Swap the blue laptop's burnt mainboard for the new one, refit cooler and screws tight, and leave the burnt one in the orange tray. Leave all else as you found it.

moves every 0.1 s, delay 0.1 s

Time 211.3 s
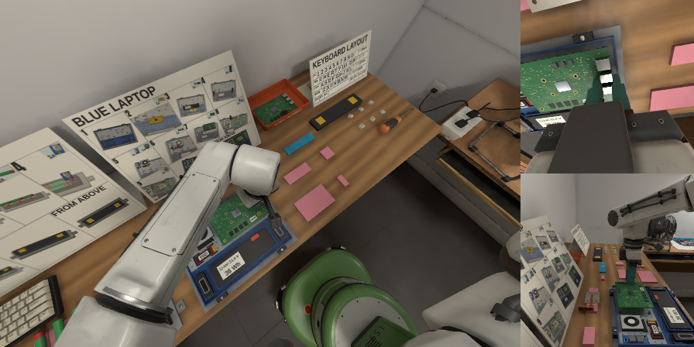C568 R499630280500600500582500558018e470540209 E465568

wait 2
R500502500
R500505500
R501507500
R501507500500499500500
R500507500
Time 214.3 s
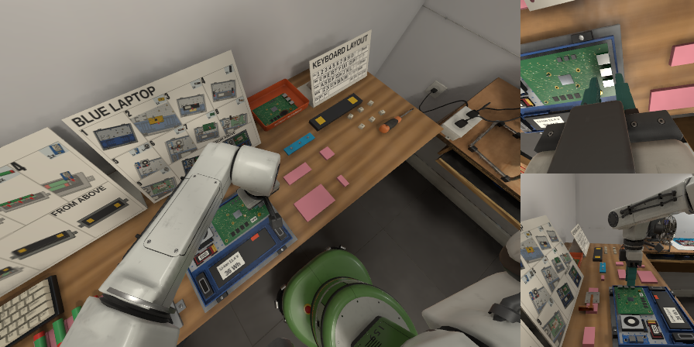C568 R499631280500600500581500558027e470541209 E465568

R482487515500500500540e499501503
R473490522500500500540e499507507
R465495527500500500540
R462498529500501500536
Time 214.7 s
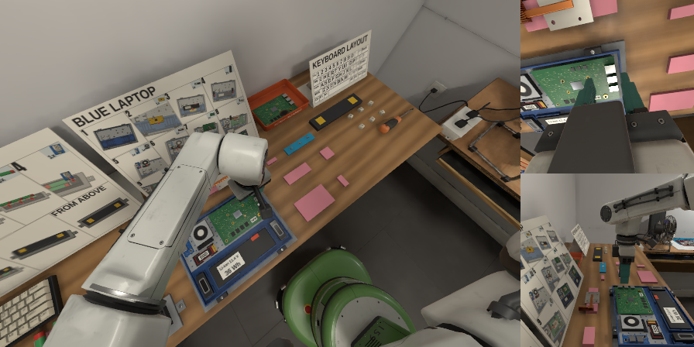C568 R490626287500600500581500558052e469542212 E465568

R463500528
R467500525
R471500522
R475501519
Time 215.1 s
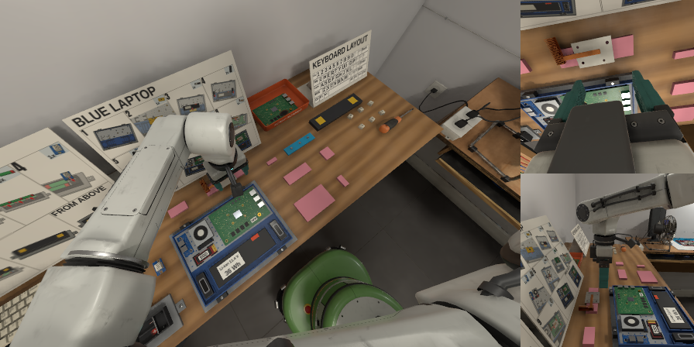C568 R476626298501600500582500558084e467543221 E465568

R479504515e497500515
R484506512
R490506508
R494506504
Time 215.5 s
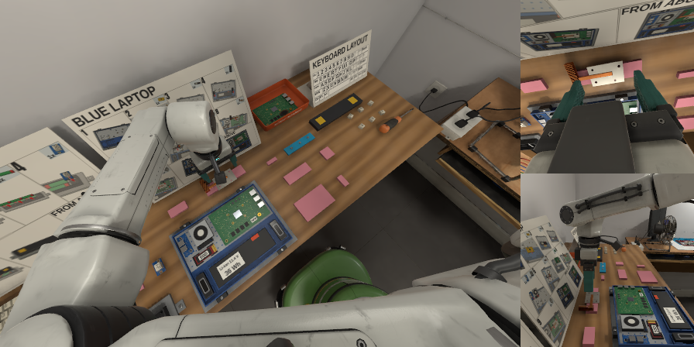C568 R468628304501600500582500558084e466543226 E465568

hold
R500502501
hold
hold
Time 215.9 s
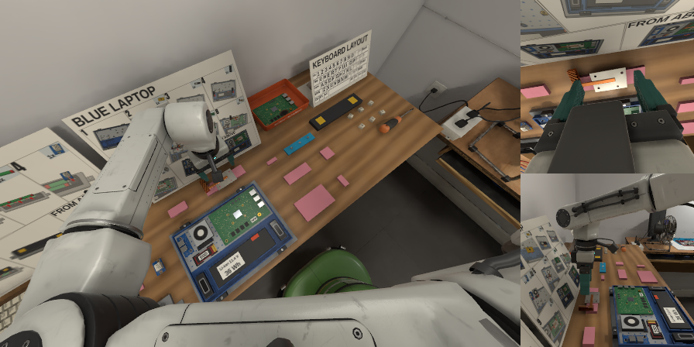C568 R467629305500600500582500558084e466544227 E465568

hold
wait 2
R500507499
R500515499
R500520500
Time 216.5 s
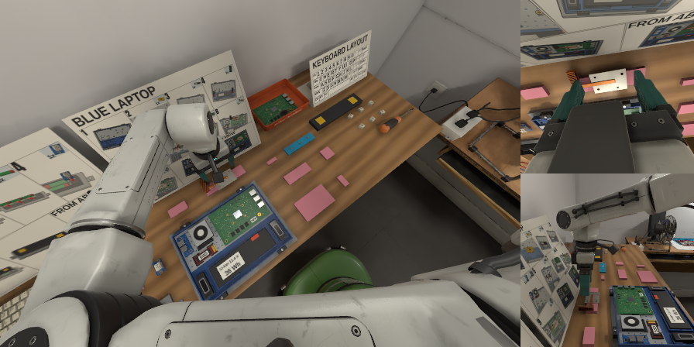C568 R467632304500600500582500558084e467546227 E465568

R499519500
R500515500
R500509500
R500504500
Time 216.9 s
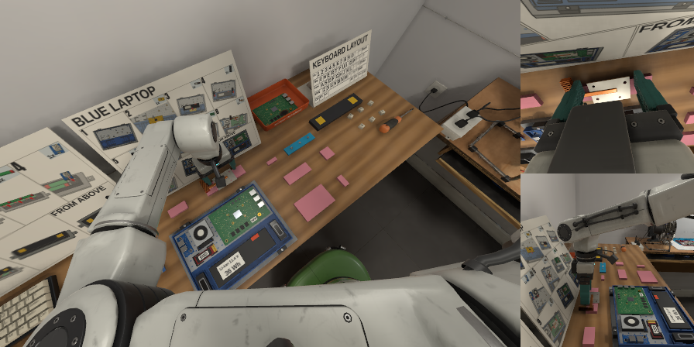C568 R467638305500600500582500558084e468550228 E465568

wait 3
R500500500500500500460
R500500500500500500460
R501500500500500500460
hold
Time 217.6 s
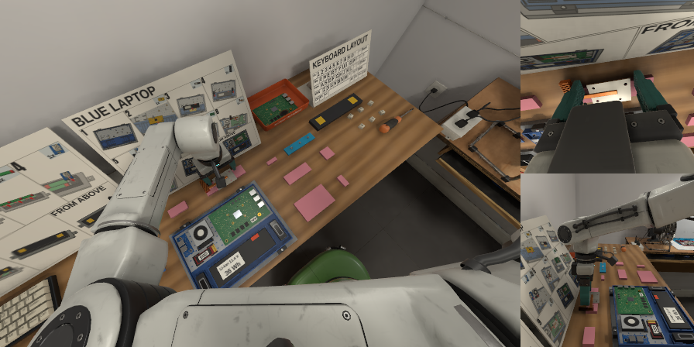C568 R466639305500600500582500558084e468550228 E465568

hold
R500499500500500500460
R500499500500500500460
R500499500500500500490
